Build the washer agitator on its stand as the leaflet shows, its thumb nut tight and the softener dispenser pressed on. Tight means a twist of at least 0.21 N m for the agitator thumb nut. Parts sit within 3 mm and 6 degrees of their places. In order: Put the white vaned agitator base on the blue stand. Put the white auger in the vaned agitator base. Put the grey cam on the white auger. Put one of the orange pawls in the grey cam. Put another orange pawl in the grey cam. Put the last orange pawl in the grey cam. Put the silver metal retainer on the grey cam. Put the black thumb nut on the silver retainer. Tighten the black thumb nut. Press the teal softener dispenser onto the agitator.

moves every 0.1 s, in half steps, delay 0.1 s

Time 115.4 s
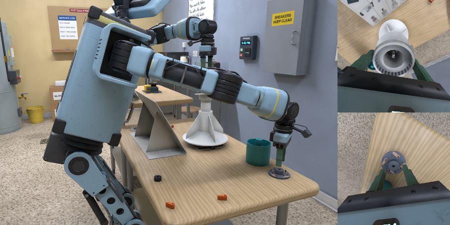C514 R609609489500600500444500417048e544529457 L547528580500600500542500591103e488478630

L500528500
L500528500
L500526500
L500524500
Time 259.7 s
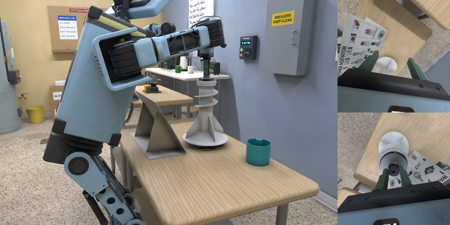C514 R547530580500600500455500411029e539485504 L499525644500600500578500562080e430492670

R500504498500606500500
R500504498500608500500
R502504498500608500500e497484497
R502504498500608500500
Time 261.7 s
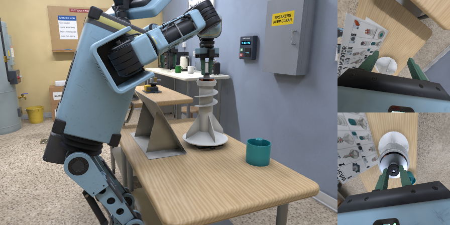C514 R547530580500600500593500536029e533471504 L499525644500600500578500562080e430492670

R500502500500510500500
hold
hold
R500502500500498500514
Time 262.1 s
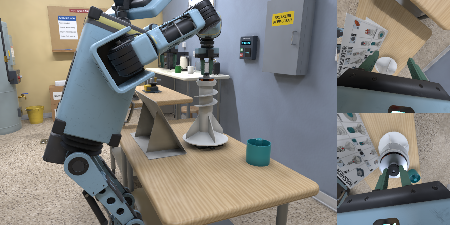C514 R547530580500600500596500527029e532470504 L499525644500600500578500562080e430492670

R500502500500498500507
hold
hold
R500500500500488500500
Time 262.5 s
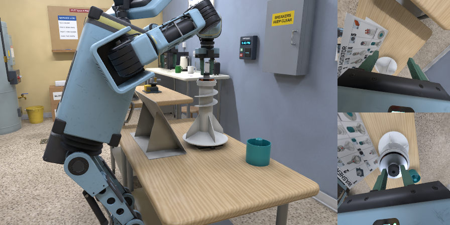C514 R547530580500600500596500527036e533470504 L499525644500600500578500562080e430492670

R500500500500470500500
R500500500500444500500
R500500500500418500500
R500500500500404500500
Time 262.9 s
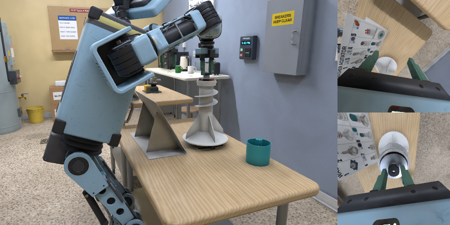C514 R547530580500600500583500556036e533471504 L499525644500600500578500562080e430492670

R500500500500402500500
R500500500500398500500
R500500500500398500500
R500500500500400500500e504508499
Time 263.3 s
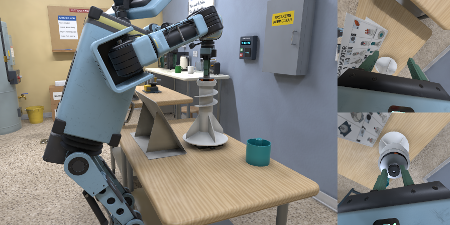C514 R547530580500600500523500597036e535475503 L499525644500600500578500562080e430492670

R500500500500402500500
R500500502500398500500
R502502500500400500500
R500500500500398500500
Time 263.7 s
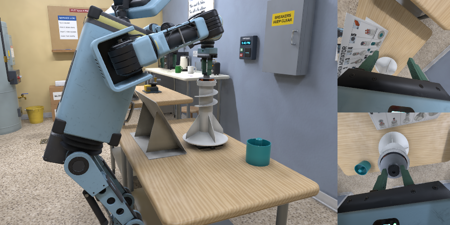C514 R547530580500600500450500587036e536478503 L499525644500600500578500562080e430491670

R500500500500398500500
R500500500500400500500
R500502500500400500500
R500500500500398500500
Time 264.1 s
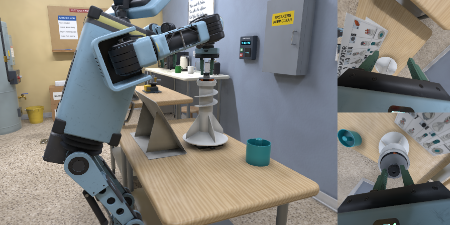C514 R547530580500600500404500529036e538481503 L499525644500600500578500562080e430491670

R500500500500400500500
R500500500500400500500
R500502500500400500500
R500500500500400500500e502506500
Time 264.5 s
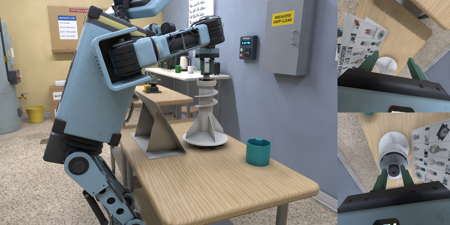C514 R547530580500600500410500456036e538484504 L499525644500600500578500562080e430491670

R500500500500398500500
R500500500500400500500
R500500500500400500500
R500500500500410500500
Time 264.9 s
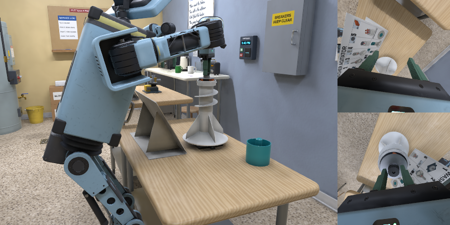C514 R547530580500600500466500406036e539485504 L499524644500600500578500562080e430492670

R500500500500430500500
R500500500500456500500
R500502500500482500500
hold
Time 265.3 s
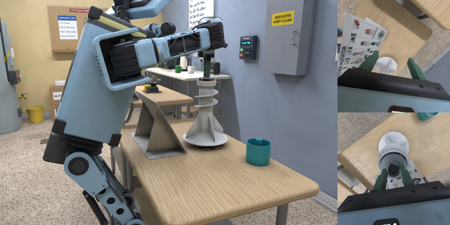C514 R547530580500600500510500400036e539487504 L499525644500600500578500562080e430492670

hold
R500500500500500500495
hold
hold
R500500500500500500495
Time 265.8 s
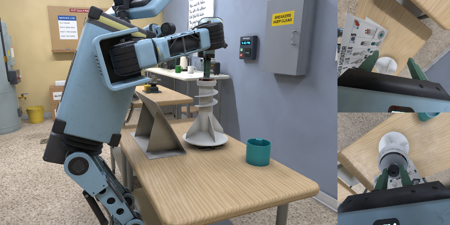C514 R547530580500600500510500401031e539487504 L499525644500600500578500562080e430492670

hold
hold
hold
R500500500500500500495
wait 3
R500500500500504500500
R500500500500520500500
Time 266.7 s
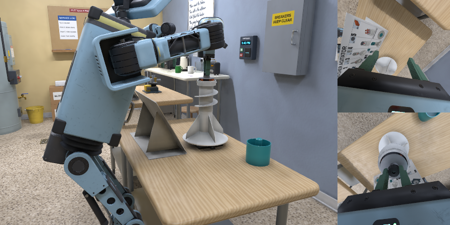C514 R547530580500600500510500401029e539487504 L499525644500600500578500562080e430492670

R500500500500540500500
R500500500500564500500e498488498
R500500500500584500500
R500500500500590500500
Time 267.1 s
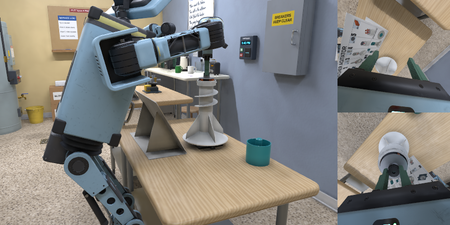C514 R547530580500600500481500402029e539486504 L499525644500600500578500562080e430492670

R500500500500592500500
R500500498500594500500
R500500498500594500500
R500500500500592500500
